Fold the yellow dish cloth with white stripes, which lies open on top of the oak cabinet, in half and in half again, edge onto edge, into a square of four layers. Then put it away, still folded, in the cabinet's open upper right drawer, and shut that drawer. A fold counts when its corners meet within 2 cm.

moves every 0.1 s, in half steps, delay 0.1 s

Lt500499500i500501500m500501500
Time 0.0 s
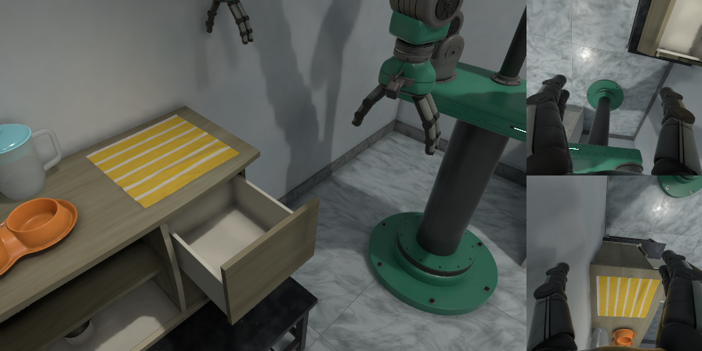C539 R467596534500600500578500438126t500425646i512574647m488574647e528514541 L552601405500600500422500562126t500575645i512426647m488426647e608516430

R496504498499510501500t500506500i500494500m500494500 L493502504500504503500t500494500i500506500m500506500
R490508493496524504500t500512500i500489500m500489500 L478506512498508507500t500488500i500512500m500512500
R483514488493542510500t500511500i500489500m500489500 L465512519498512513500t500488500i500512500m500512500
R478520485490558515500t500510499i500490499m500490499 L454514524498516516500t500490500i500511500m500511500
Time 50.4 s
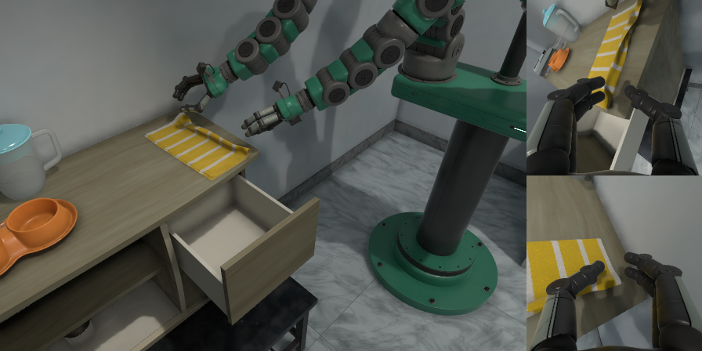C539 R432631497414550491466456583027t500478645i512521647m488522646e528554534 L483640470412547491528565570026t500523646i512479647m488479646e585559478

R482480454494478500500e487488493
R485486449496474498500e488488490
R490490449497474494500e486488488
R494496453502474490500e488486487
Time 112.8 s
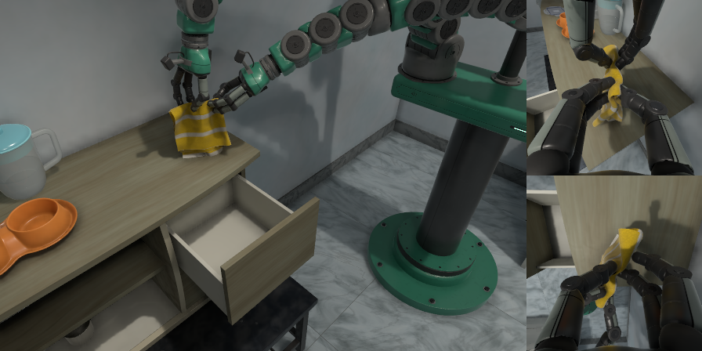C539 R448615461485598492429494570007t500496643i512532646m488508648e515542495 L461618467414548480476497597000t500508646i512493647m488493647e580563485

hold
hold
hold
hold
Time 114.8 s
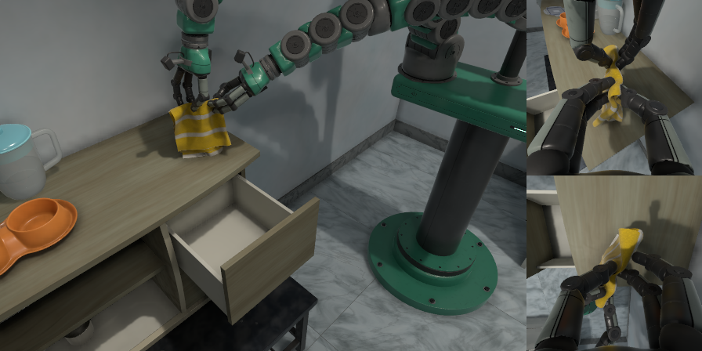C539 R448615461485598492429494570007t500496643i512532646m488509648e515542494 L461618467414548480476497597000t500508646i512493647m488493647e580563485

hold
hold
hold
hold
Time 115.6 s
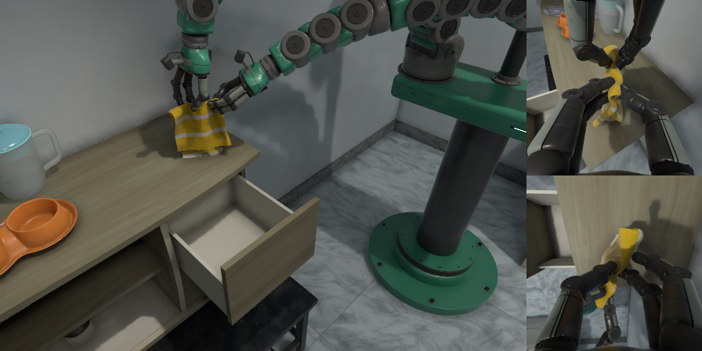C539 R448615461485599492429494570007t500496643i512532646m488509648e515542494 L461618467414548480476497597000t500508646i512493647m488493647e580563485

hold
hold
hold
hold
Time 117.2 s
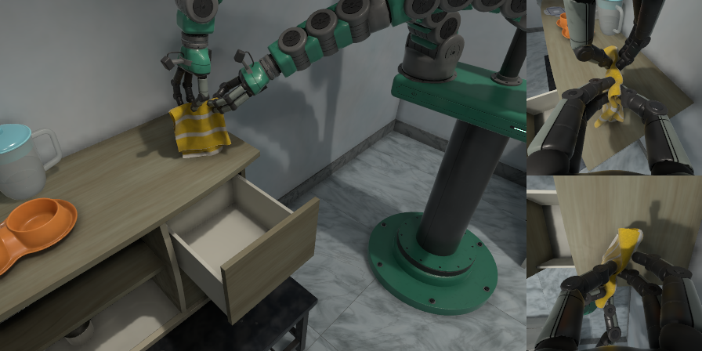C539 R448615461485599492429494570007t500496643i512532646m488509648e515542495 L461617467414548480476496597000t500508646i512493647m488493647e579559482

hold
L500498500e497490494
Le496490493
hold
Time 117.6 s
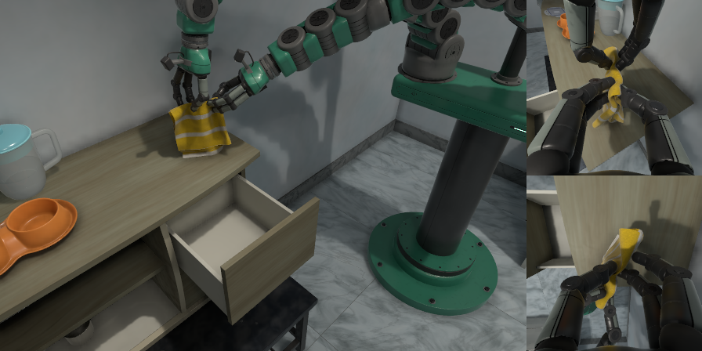C539 R448615461485599492429494570007t500496643i512532646m488509648e515542494 L461617466414548480475497597000t500508646i512493647m488493647e578557480

R500500500 L500502500
L500502500
R500500500
hold
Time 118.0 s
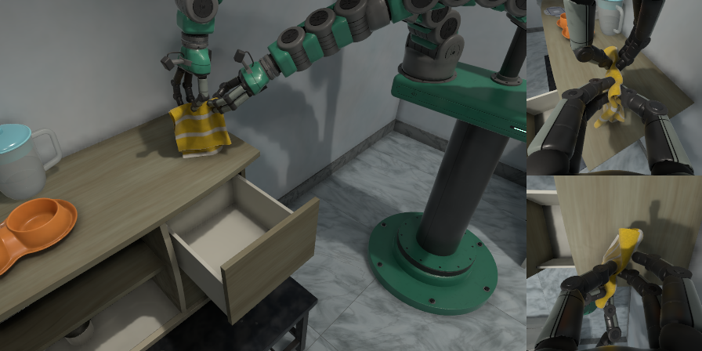C539 R448615461485599492429494570007t500496643i512532646m488509648e515542494 L461617467414548480476497597000t500508646i512493647m488493647e578557480

Le502504493
L501502499
R500502500501496499500 L501510501501496499500e503516500
R500508503503484500500 L497512511501484499500e494530522
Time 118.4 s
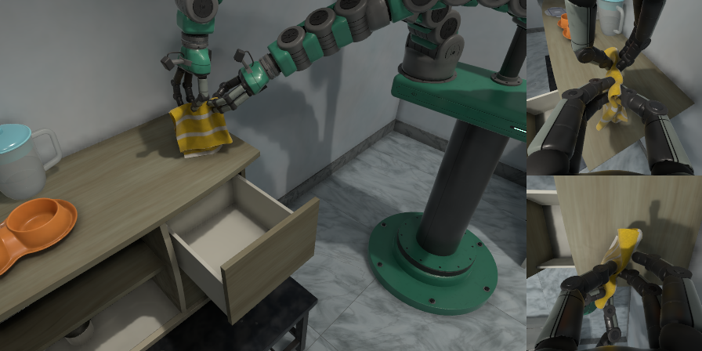C539 R448615461485599492428494570007t500496643i512532646m488509648e515542494 L461618466415548479475497597000t500508646i512493647m488493647e578557479

R500512503504472502500 L491510520500472500500e488546539
R500514503506468500500 L491512522499468501500e482562542
R501516501504472499500 L492514521500472503500e482566533
R500512500503480500500 L494510514500480503500e486548526
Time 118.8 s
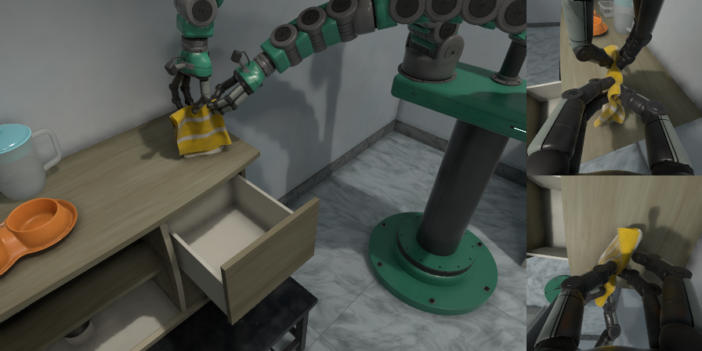C539 R448618462486599493416492554007t500496643i512532646m488509648e514544495 L459620470421549464457497590000t500508646i512493647m488493647e575566486

R500508500501488501500 L497508506500488503500e490528518
L499502501499494501500e495512510
hold
hold
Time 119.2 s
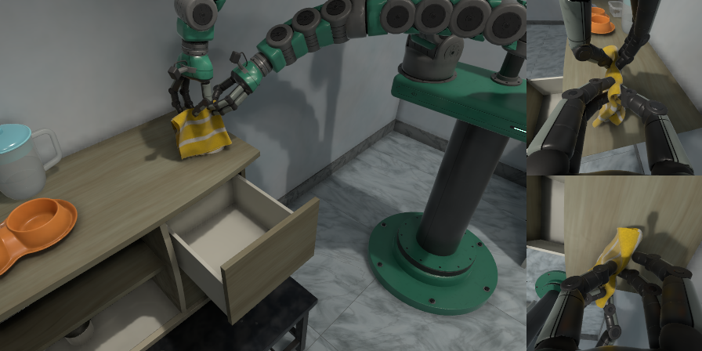C539 R448619462486599493412491547007t500496643i512532646m488509648e514544495 L459622471423548458450496587000t500508646i512493647m488493647e573572490

hold
hold
L500500500
hold
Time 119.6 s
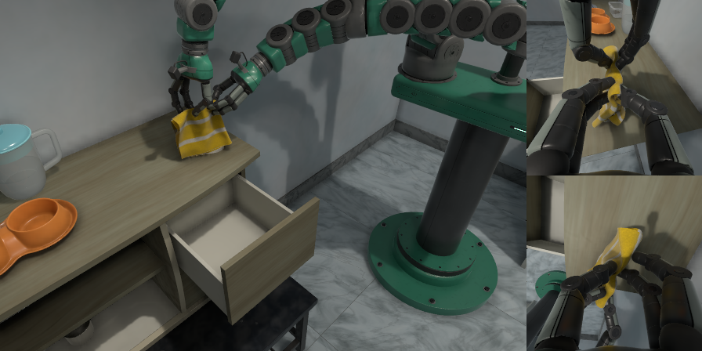C539 R448619462486599493413491548007t500496643i512532646m488509648e514544495 L459621471423548458450496586000t500508646i512493647m488493647e573572490

hold
hold
hold
hold
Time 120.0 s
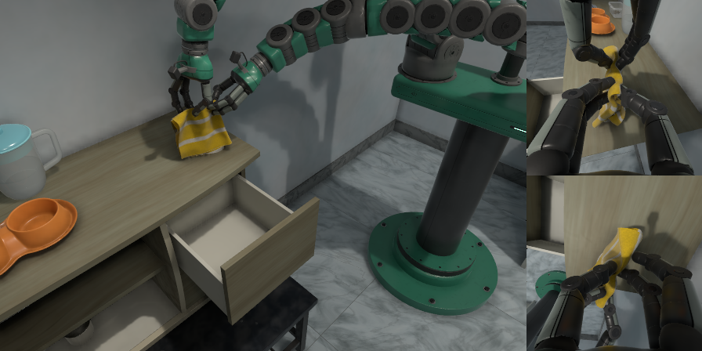C539 R448619462486599493413491548007t500496643i512532646m488509648e514544495 L459621471423548458450496586000t500508646i512493647m488493647e573572490

hold
R504482496497510500500 L506482492500510500500
R510466490496520501500 L515466481500520500500
R519460482494524503500 L528460468500524500500
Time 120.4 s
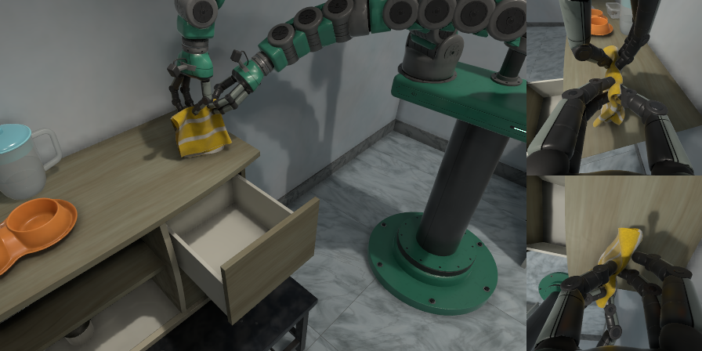C539 R448617461486599492415492552007t500496643i512532646m488509648e514543495 L460619470421547461454496589000t500508646i512493647m488493647e574570489

R528466477493528501500 L538466461501524499500
R532474473494528500500 L541478459501524499500
R530486474496526498500 L538486459501524499500
R519496482499518499500 L525494471500516497500
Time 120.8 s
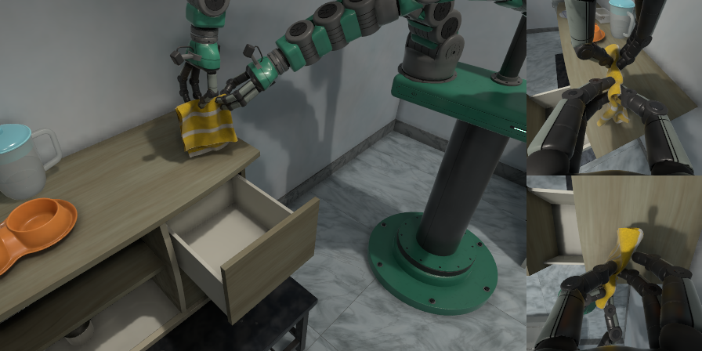C539 R454611456483598491427494568007t500496643i512532646m488509648e520536493 L467613462415547475470497595000t500508646i512493647m488493647e583555480

R506498495
L500500500501502499500
L500500503501502499500
hold
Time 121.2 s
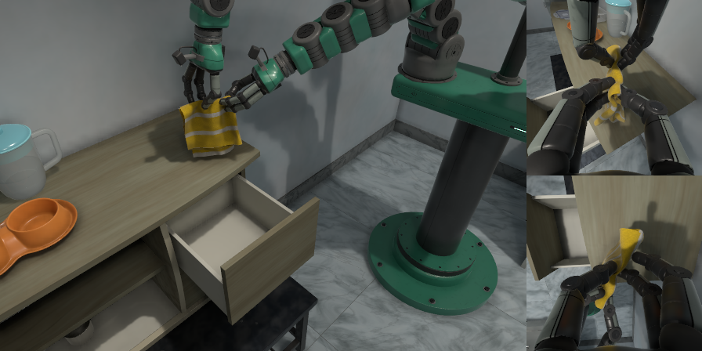C539 R456610455483598492431494572007t500496643i512532646m488509648e522534491 L469613460415548480475497597000t500508646i512493647m488493647e586551476

R501500501 L500500500
hold
hold
hold
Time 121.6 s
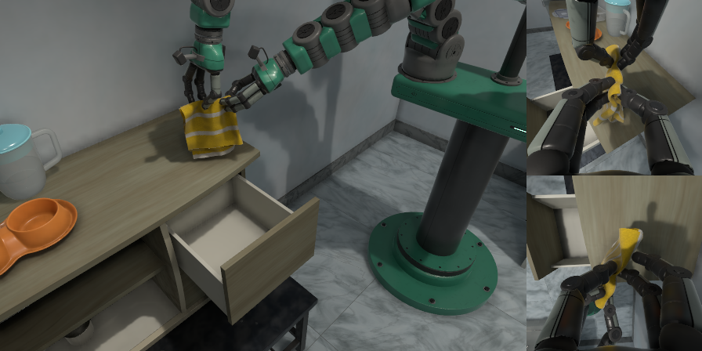C539 R456610455483598492431494572007t500496643i512532646m488509648e522534491 L469613460415548480476497597000t500508646i512493647m488493647e585550476

hold
hold
hold
hold
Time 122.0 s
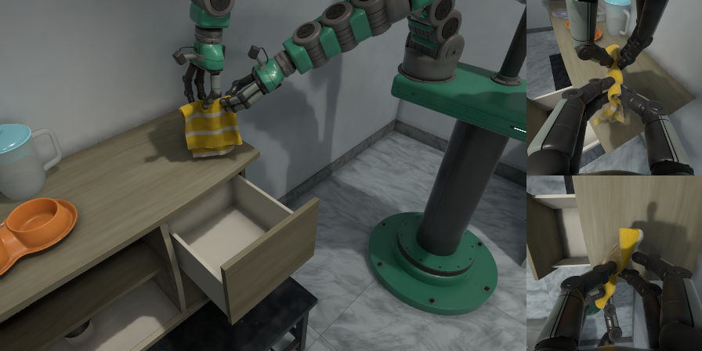C539 R456610455483598492431494572007t500496643i512532646m488509648e522534491 L469613460415548480476497597000t500508646i512493647m488493647e585550476

hold
hold
hold
hold
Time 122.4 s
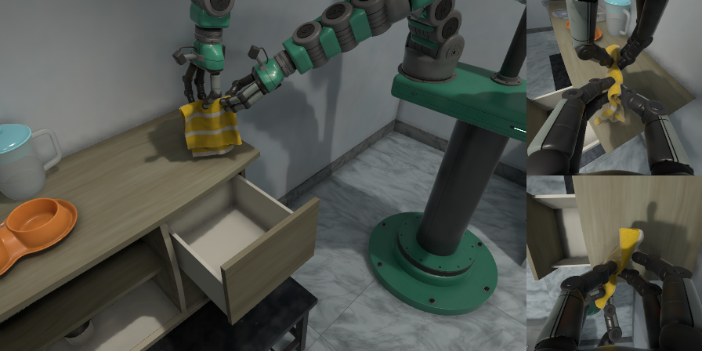C539 R456610455483598492431494572007t500496643i512532646m488509648e522534491 L469613460415548480476497597000t500508646i512493647m488493647e585550476

hold
hold
hold
hold
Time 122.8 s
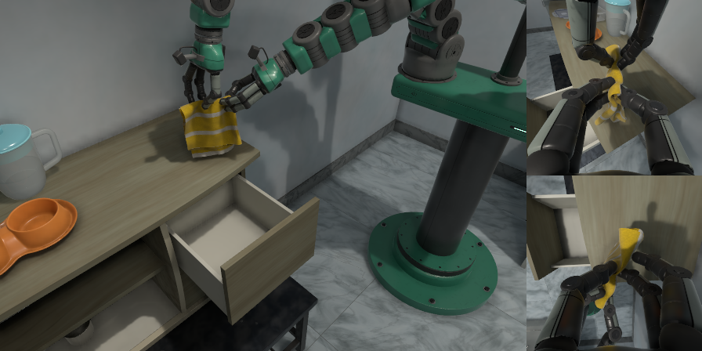C539 R456610455483598492431494572007t500496643i512532646m488509648e522534491 L469613460415548480476497597000t500508646i512493647m488493647e585550476

hold
hold
hold
hold
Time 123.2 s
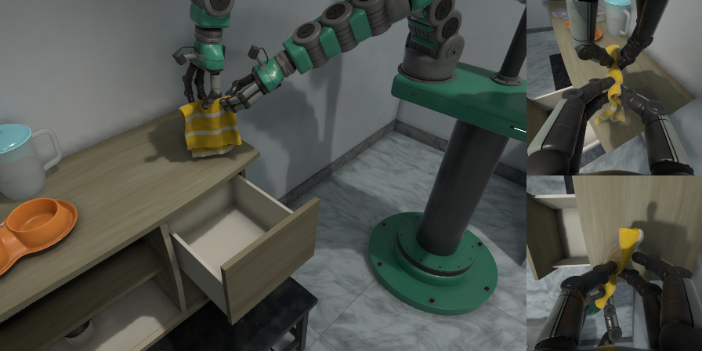C539 R456610455483598492431494572007t500496643i512532646m488509648e522534491 L469613460415548480476497597000t500508646i512493647m488493647e585550476

hold
hold
hold
hold
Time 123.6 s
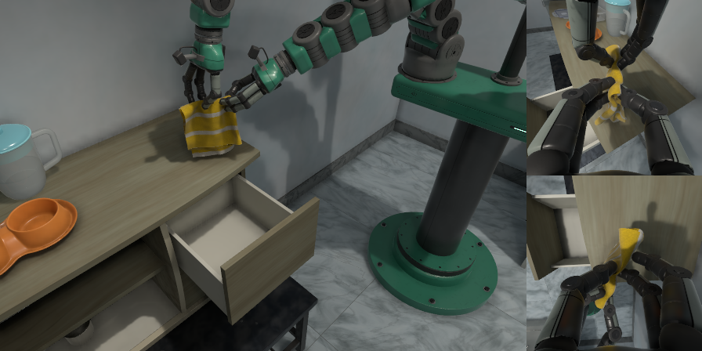C539 R456610455483598492431494572007t500496643i512532646m488509648e522534491 L469613460415548480476497597000t500508646i512493647m488493647e585550476

hold
hold
hold
hold
